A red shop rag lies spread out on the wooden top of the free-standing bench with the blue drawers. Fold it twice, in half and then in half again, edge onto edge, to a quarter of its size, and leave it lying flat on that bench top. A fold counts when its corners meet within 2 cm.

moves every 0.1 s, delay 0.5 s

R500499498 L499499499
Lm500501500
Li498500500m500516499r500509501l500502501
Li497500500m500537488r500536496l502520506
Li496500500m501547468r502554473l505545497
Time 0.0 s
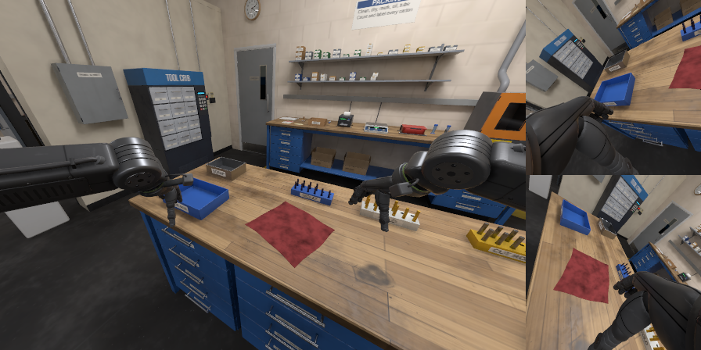C527 R562571335500600499474501596081t513490603i518589604m503590605r489590602l476588586e621540260 L441576344500600500526500404081t513510603i518411604m503410605r489410602l476412586e396526264

Li497500500m502535463r502543457l506551473
L500500498m501515474r502519462l503531461
Ll501510471
Lm500501495l501500489
Lm500500496r500500496l501500495
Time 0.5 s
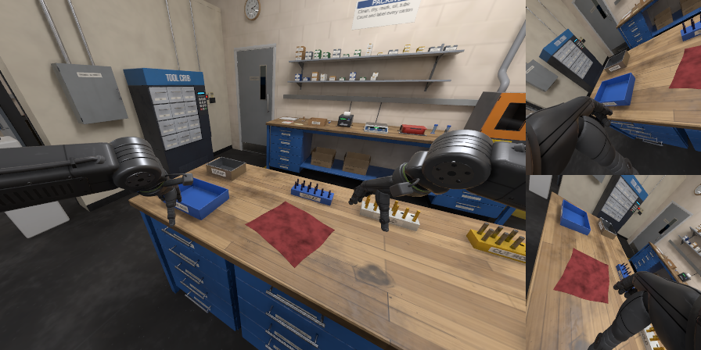C527 R562571335500600499474501596081t513490603i518589604m503590605r489590602l476588586e621539260 L441576344500600500526500404068t513510603i515411604m504448592r490448596l478435591e396526264

Rm500499500
Ri498500500m500484499r500491501l500498501 Lr500500498
Ri496500500m500463488r500464495l502480506
Ri496500500m501453468r502447473l505455497
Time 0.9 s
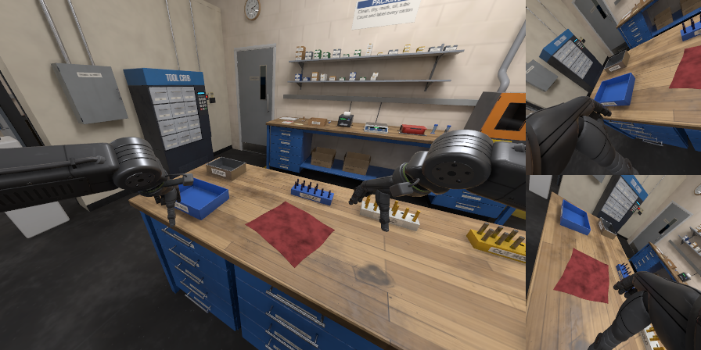C527 R562571335500600499474501596081t513490603i518589604m503590605r489590602l476588586e621539260 L441576344500600500526500404061t513511603i513411604m505463566r492467558l482468554e396526265

Ri497500500m502465463r502457456l506449473
R499499499m501485474l503469461
Rl502490471
Rm500499495l500500487
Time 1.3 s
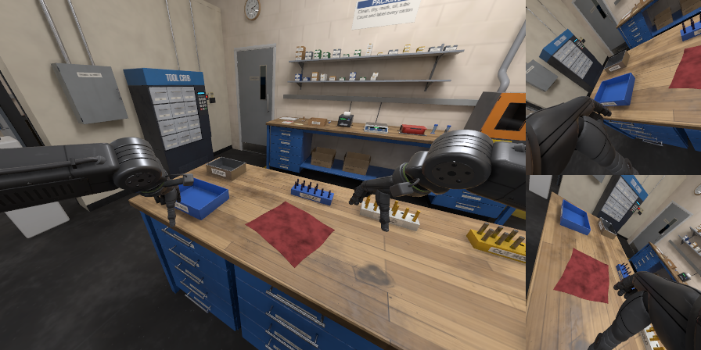C527 R562571335500600499474501596078t513490603i516589604m503571603r489576603l477582589e621539260 L441576344500600500526500404061t513511603i513411604m505463563r492467556l482467550e396526264

Rm500500496r500501496l501500495
R495508506500498500500 L506505503501499497500t500494501i500505501
R487520518501495499500 L516514510503498493500t500489501i500511501
R481531530501492499500e493511538 L526523517504497489500t500488501i500512501
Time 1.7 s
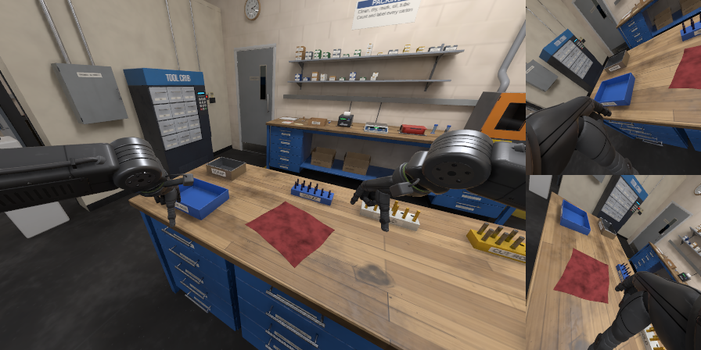C527 R562571336500600499474501596061t513489603i513589604m505537567r491533560l482533555e621540260 L441576344500600500526500404061t513511603i513411604m505463563r492467556l482467550e396526265

R477538538501490499500r500500499e487494538 L532529522505497487500t500488500i500513500
R476540540501490500500 L534531523506496485500t500497500i500502500
R474541539501489500500 L535531521506496485500t500485500i500515500m500500498r500499499l500500499
R472541538501489500500 L534530521506496485500t500496500i500503500m501500500r500499500
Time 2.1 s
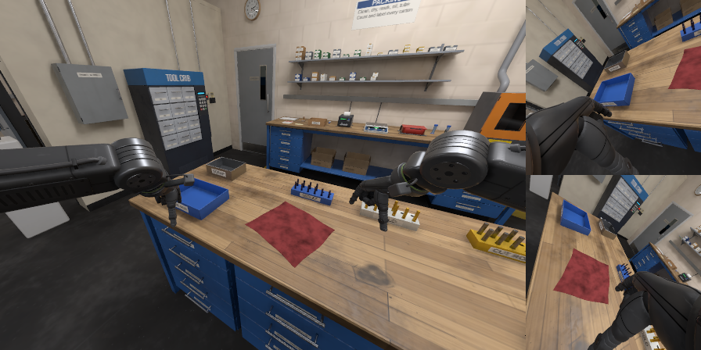C527 R561573338500600500472501596061t513489603i513589604m505537563r491534556l482533550e621541264 L443577346502600501527500404052t513505604i513417605m505463563r492467556l482467550e397527266

R472541539501489500500 L535531521506497485500t500497500i500503500e516524523
R472541540502489500500 L535531522506496485500t500501500m500500501r500500501e518524523
R473541540502489501500 L536531522506496485500l500500501
R473541540502489501500 L536531522506496485500
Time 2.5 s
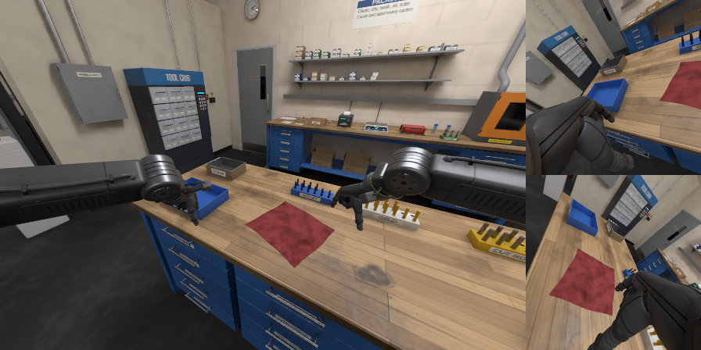C528 R554585350502600499462501593061t513489603i513589604m505537563r491534556l482533550e615537274 L454587353517598506531501405035t513494605i513429606m505463562r492466555l482467550e401533273

R474542539502490501500 L535531522507496485500
R473541540502490500500 L535531522507496485500
R473541540502490500500 L535531521507496484500
R474540539502490500500 L535531521506496485500e525538517
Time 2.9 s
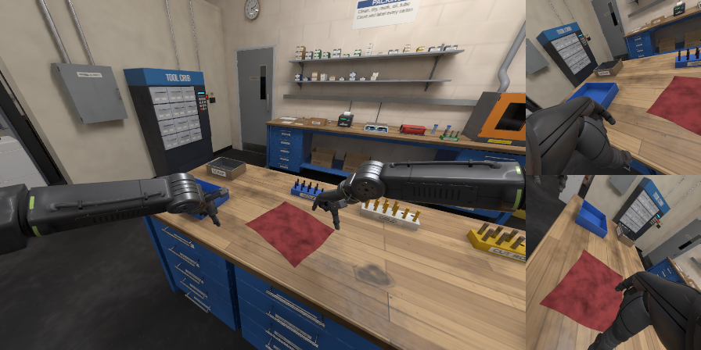C528 R546598363502600500451501587061t513489603i513589604m505537563r491534556l482533550e605531289 L466597360531594513535501406030t513490605i513432605m505463563r492466556l482467550e406540280

R475539537502490500500e461533537 L533530520506496486500e526537516
R479533531502491500500e457520531 L529525517505497488500
R485521520e465510522 L519517510
Re478501511 L509508504
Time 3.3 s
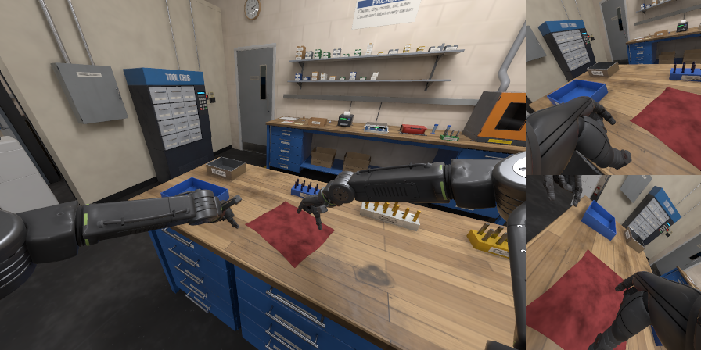C528 R538612376503600500442501581061t513489603i513589604m505537563r491534556l482533550e593536303 L478606368545587520539501408030t513490605i513432605m505463563r492466556l482467550e413551287

R496501503
hold
hold
hold
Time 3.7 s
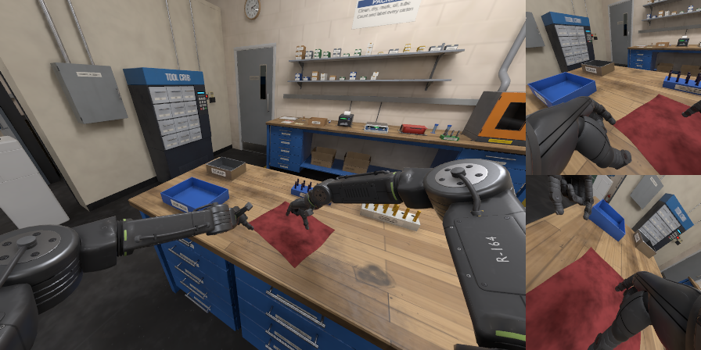C528 R532623386503600501434501575061t513489603i513589604m505537563r491534556l482533550e581543313 L487615374556579526542500409030t513490605i513432605m505463563r492466556l482467550e420561290

hold
hold
R498498497 L498498498
hold
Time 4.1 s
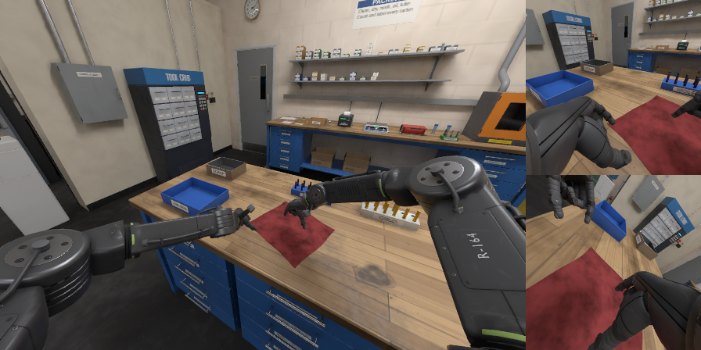C528 R531624387503600502433500575061t513489603i513589604m505537563r491534556l482533550e579542314 L488615375557578527543500410030t513490605i513432605m505463563r492466556l482467550e420562291

hold
hold
hold
R500487499
R500477499
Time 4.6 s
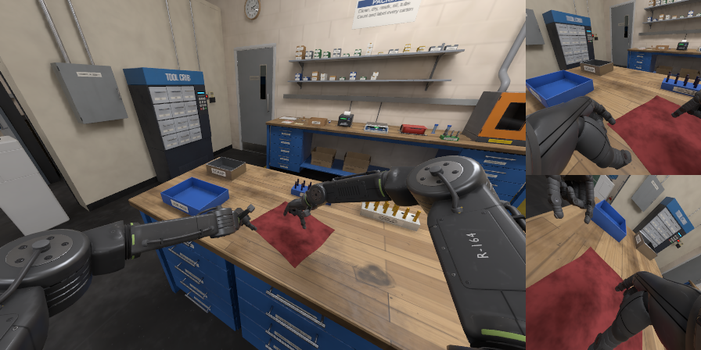C528 R531624387503600502433500575061t513489603i513589604m505537563r491534556l482533550e579542314 L488615375557578527543500410030t513490605i513432605m505463563r492466556l482467550e420562291

R500476499
hold
hold
hold
hold
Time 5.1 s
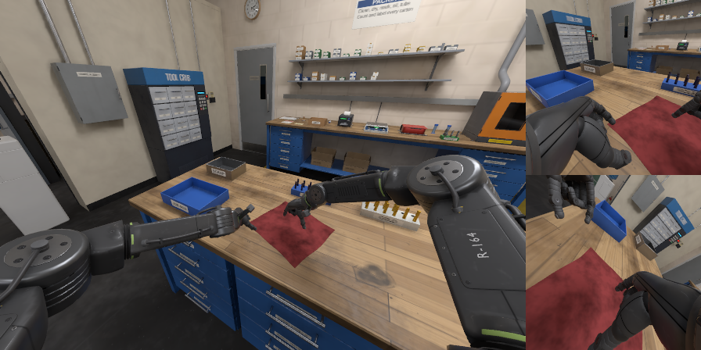C528 R531622387503600502433500575061t513489603i513589604m505537563r491534556l482533550e579541313 L488615375557578527543500410030t513490605i513432605m505463563r492466556l482467550e420562290

hold
hold
R501497498
R506494498501501499500
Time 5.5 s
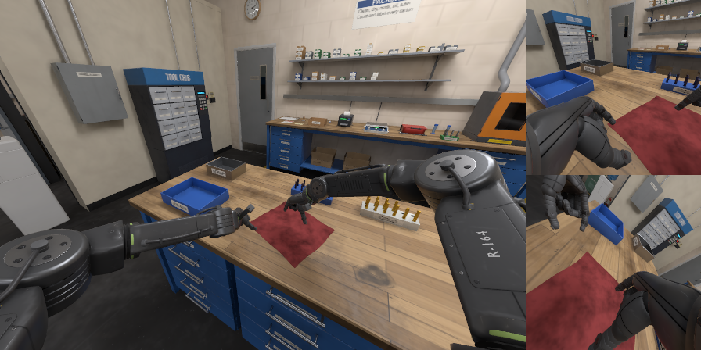C528 R531617387503600502433500575061t513489603i513589604m505537563r491534556l482533550e580539313 L488615375557578527543500410030t513490605i513432605m505463563r492466556l482467550e420562291

R513488499503501498500
R521482498504502497500
R530475497505502497500
R537469495507503496500
R544466492508503496500
